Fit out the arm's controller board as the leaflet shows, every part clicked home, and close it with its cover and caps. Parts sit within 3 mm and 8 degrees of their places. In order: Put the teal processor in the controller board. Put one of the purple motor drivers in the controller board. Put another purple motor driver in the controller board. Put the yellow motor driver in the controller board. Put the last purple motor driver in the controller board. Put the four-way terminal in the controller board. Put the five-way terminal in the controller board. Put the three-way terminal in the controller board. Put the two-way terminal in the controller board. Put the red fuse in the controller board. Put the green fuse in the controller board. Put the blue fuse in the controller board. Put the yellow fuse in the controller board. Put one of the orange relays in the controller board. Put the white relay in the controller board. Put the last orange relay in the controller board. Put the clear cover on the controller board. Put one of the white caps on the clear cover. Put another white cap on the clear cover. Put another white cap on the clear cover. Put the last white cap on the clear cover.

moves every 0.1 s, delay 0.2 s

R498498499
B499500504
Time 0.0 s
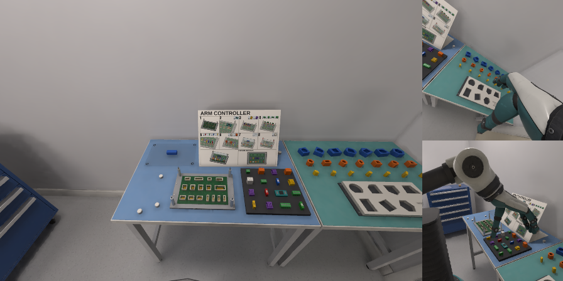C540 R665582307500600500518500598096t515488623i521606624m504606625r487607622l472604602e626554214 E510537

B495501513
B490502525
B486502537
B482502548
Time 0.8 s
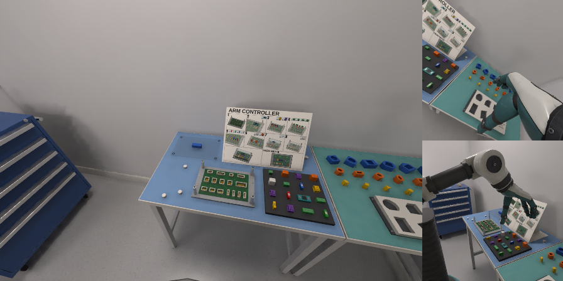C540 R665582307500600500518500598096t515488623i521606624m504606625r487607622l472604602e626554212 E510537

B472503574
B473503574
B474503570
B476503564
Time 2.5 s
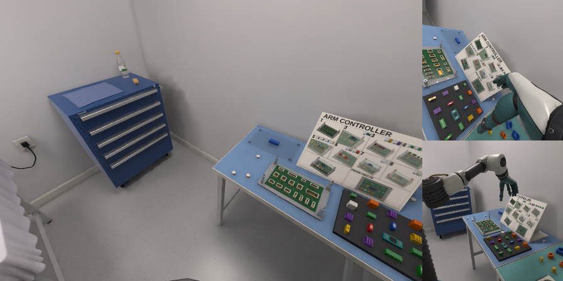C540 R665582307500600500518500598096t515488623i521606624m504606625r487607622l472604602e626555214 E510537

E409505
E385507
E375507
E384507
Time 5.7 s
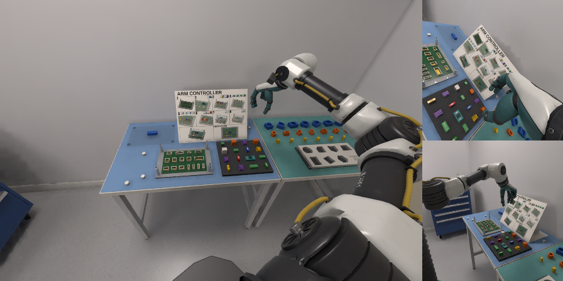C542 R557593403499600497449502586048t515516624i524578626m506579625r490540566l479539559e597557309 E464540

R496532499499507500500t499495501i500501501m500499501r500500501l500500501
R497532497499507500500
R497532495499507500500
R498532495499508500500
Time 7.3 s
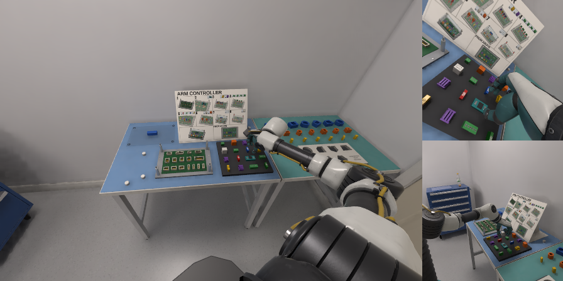C542 R558646396499600498488502599041t515519624i523575626m506575625r490540566l478539559e596586300 E464540

hold
R500499499
hold
hold
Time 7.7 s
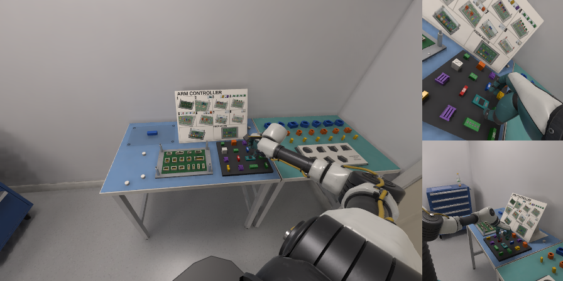C542 R559650395500600499491500600041t515519624i523575626m506575625r490540566l478539559e597587298 E464540

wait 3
R499497498
hold
R499497498
hold
hold
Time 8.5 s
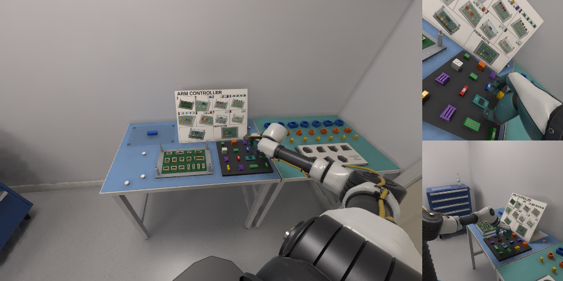C542 R559649395500600499491500600041t515519624i523575626m506575625r490540566l478539559e597587298 E464540

hold
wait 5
R499500500
R499504500
R499509501501500500500
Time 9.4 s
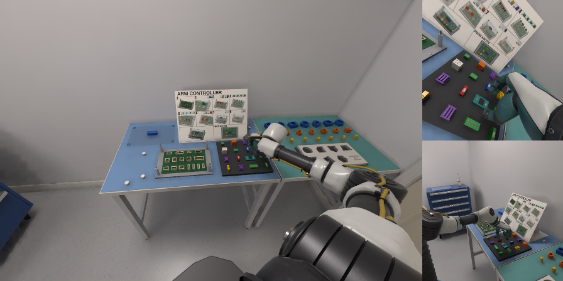C542 R559649395500600499491500600041t515519624i523575626m506575625r490540566l478539559e597586298 E464540

R500512502
R499514502
R500514501
R499514500
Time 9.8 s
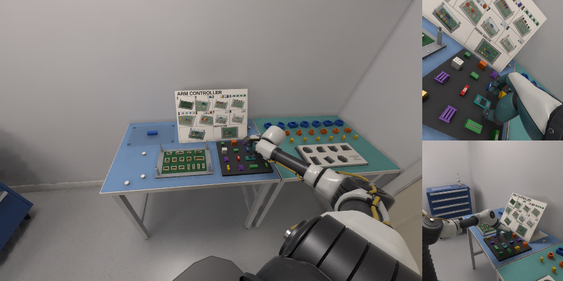C542 R559654396500600500491500600041t515519624i523575626m506575625r490540566l478539559e594593297 E464540

R499513501
R499510500
R499506500
R500503499
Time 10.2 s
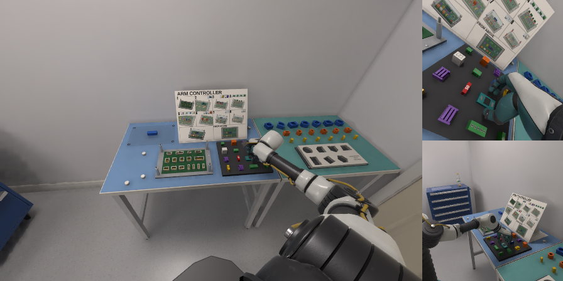C542 R559660396500600500491500600041t515519624i523575626m506575625r490540566l478539559e589601296 E464540

R500500499
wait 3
R500499499
hold
R499499500
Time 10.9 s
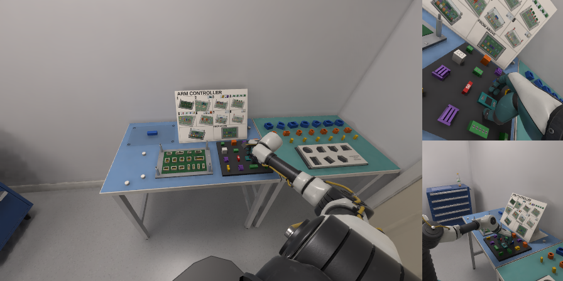C542 R559661397500600500491500600041t515519624i523575626m506575625r490540566l478539559e588603296 E464540

R499499500
R499500499
hold
R500500499
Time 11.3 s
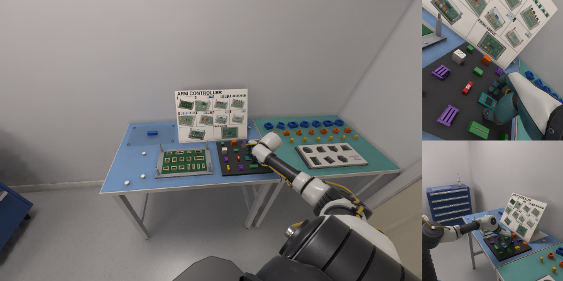C542 R559662397500600500491500600041t515519624i523575626m506575625r490540566l478539559e587603296 E464540

R500500499
hold
R499499499
R499500498
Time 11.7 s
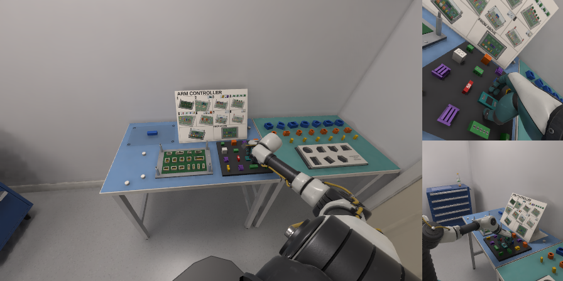C542 R559663397500600500491500600041t515519624i523575626m506575625r490540566l478539559e587604295 E464540

hold
hold
R499499499
R499500499
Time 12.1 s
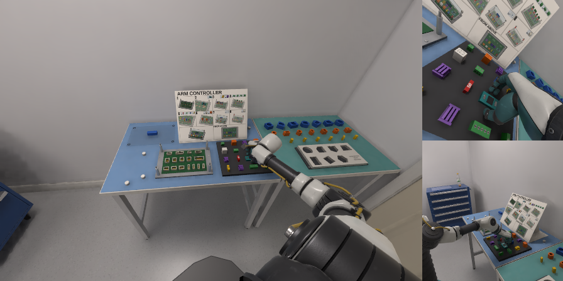C542 R559663396500600500491500600041t515519624i523575626m506575625r490540566l478539559e587604295 E464540

hold
R500499499
R500500499
hold
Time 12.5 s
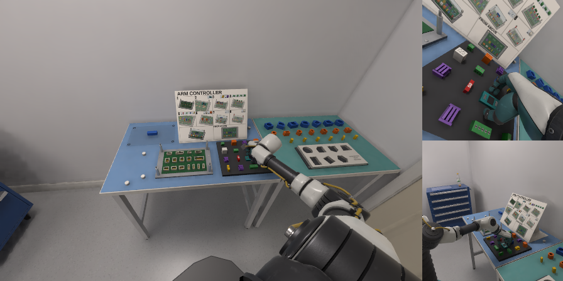C542 R559664396500600500491500600041t515519624i523575626m506575625r490540566l478539559e586604295 E464540

R499500500
R499498499
Ri501501500
Rt501500500
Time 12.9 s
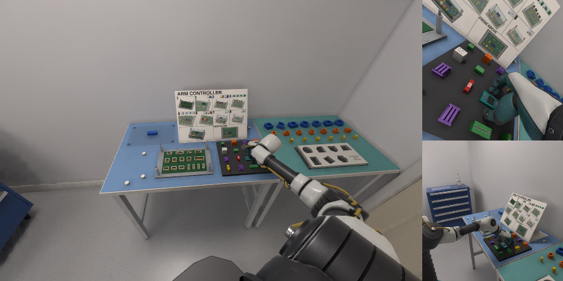C542 R559664397500600500491500600042t514518624i523575626m506575625r490540566l478539559e586605295 E464540

hold
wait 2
Rt500505500i500494500m500495500
hold
Ri500494500m500495500
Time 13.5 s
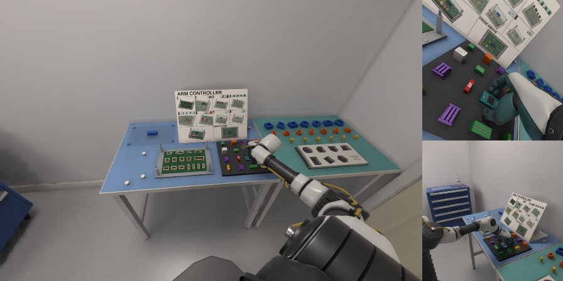C542 R559664396500600500491500600042t515518624i524576626m506575625r490540566l478539559e586605295 E464540

Rt500504500i500494500m500495500
Ri500494500m500495500
Rt500504500i500494500m500495500
Rt500504500i499494500m500495500
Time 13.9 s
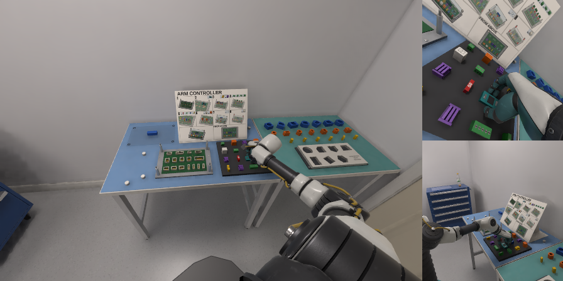C542 R559664396500600500491500600030t515523624i524568626m506569625r490540566l478539559e586605295 E464540

Rt500499500i499499500m500495500
Rt500505499i499496499m500498499
Rt501516496i499491497m500494497r500501498l501500498
Rt502527491i498486495m500490494r500500497
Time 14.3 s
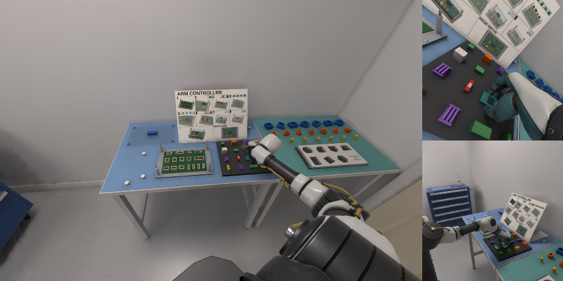C542 R559664396500600500491500600025t515524625i524564626m506564626r490540566l478539559e586605295 E464540

Rt503529490i498485495m499488495l501500497
Ri498484495m499487495r500500497
Rr500500497l500500498
Rr500500497l500500498
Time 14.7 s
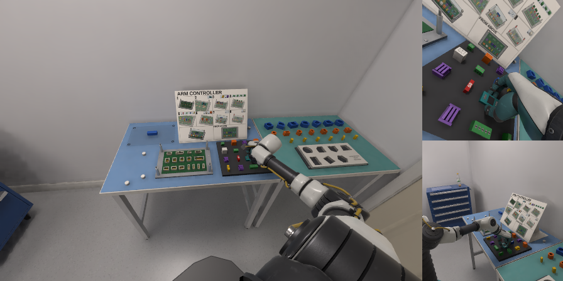C542 R559664396500600500491500600021t515527624i524563626m506564625r490540563l479539557e586605295 E464540

Rr500500497l500500498
hold
Rr500501497l500501498
hold
hold
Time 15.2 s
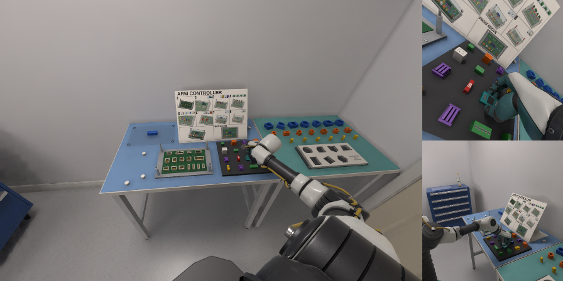C542 R559664396500600500491500600021t515527624i525563626m506563625r491540559l479539554e586605295 E464540

R500496499t503528490r499501499l500501498
R500494499
R499492499
R499491499r500501499
R500492499
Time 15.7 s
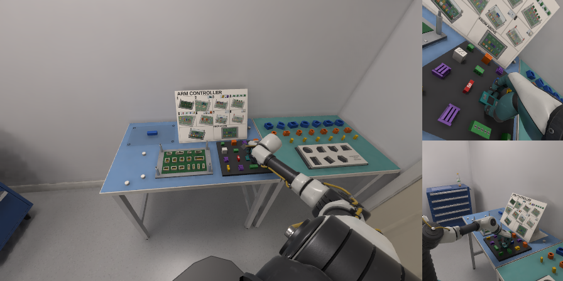C542 R559663396500600500491500600021t515527624i525563626m506563625r490541557l478541551e587604295 E464540

R500493499
R500493499
R500492499
R500489499
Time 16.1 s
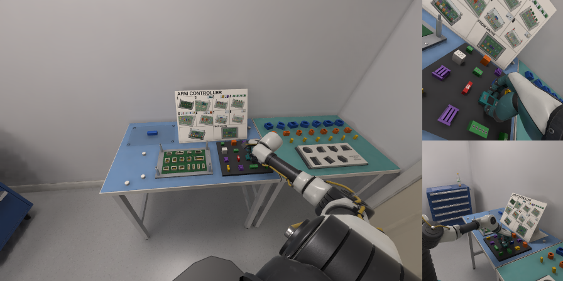C542 R559661396500600500491500600021t515527624i525563626m506563625r490542556l478541551e588602296 E464540

R499486499
R496482499
R492481500
R484484499
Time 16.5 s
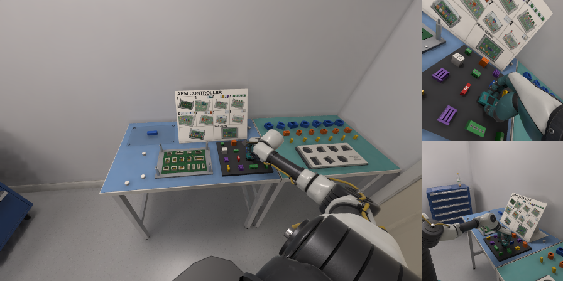C542 R559657396500600500491500600021t515527624i525563626m506563625r490542556l478541551e590599296 E464540

R476489499
R468493499
R465496498
R463498498
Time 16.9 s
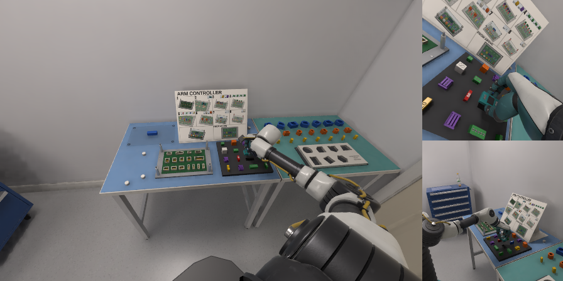C542 R554652397500600500491500600021t515527624i525563626m506563625r490542556l478541551e589599298 E464540

R463499498
R464499499
R465499500
R465499500
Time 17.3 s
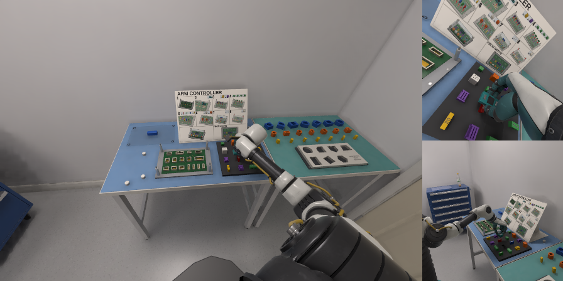C542 R539651396500600500491500600021t515527624i525563626m506563625r490542556l478541551e575611298 E464540

R464500499
R465499499
R465498499
R465497499
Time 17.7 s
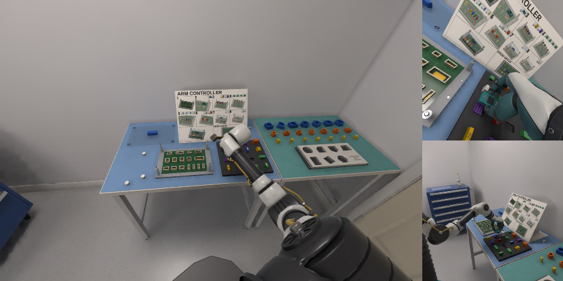C542 R525652397500600500491500600021t515527624i525563626m506563625r490542556l478541551e559619300 E464540

R465498498
R464498498
R463497498
R465498499
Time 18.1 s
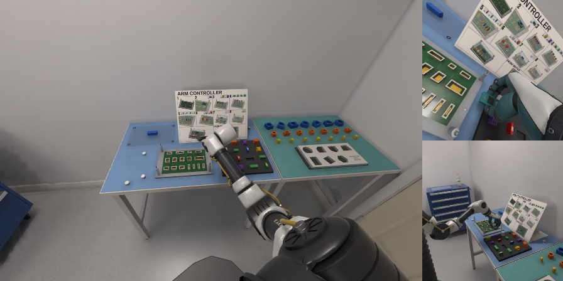C542 R511652397500600500491500600021t515527624i525563626m506563625r490542556l478541551e543623300 E464540

R468500498
R474503498
R481506498501500500500
R490510499
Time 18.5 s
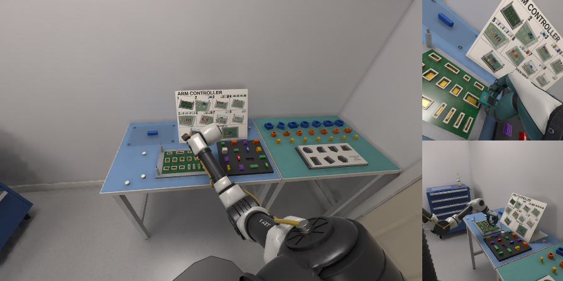C542 R497652397500600500491500600021t515527624i525563626m506563625r490542556l478541551e529623300 E464540

R495511498
R499508499
R500505499
hold
